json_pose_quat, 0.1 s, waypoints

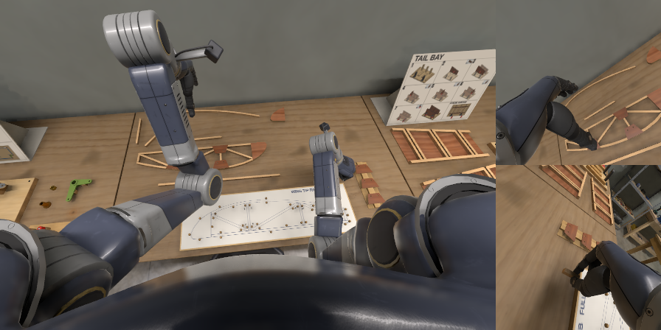R 363 -378 56, -2 -2 -100, -17 -99 2, 0, tips 15 37 124, 16 55 126, 7 44 66, -10 42 58, -21 41 53. L 506 106 353, 0 0 -100, -100 0 0, 96, tips 15 12 123, 21 -106 124, 4 -106 125, -13 -107 122, -28 -104 102. Base. Head -6 63. Camera 97 -7 716, 45 -4 -89, -10 -100 0
{"right": {"position": [0.363, -0.378, 0.056], "rotation": [0.010, 0.996, -0.085, -0.008], "gripper": 0.000, "thumb": [0.015, 0.037, 0.124], "index": [0.016, 0.055, 0.126], "middle": [0.007, 0.044, 0.066], "ring": [-0.010, 0.042, 0.058], "little": [-0.021, 0.041, 0.053]}, "left": {"position": [0.506, 0.106, 0.353], "rotation": [0.000, 0.707, -0.707, -0.001], "gripper": 0.096, "thumb": [0.015, 0.012, 0.123], "index": [0.021, -0.106, 0.124], "middle": [0.004, -0.106, 0.125], "ring": [-0.013, -0.107, 0.122], "little": [-0.028, -0.104, 0.102]}, "base": [0.000, 0.000, 0.000], "head": [-0.099, 1.099]}

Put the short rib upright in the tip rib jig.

{"right": {"position": [0.317, -0.379, 0.058], "rotation": [0.011, 0.996, -0.084, -0.010], "thumb": [0.016, 0.043, 0.122], "index": [0.017, 0.049, 0.123], "middle": [0.007, 0.044, 0.065], "ring": [-0.010, 0.040, 0.059], "little": [-0.021, 0.040, 0.054]}, "left": {"position": [0.506, 0.105, 0.352]}, "base": [0.001, 0.000, 0.000], "head": [-0.100, 1.093]}
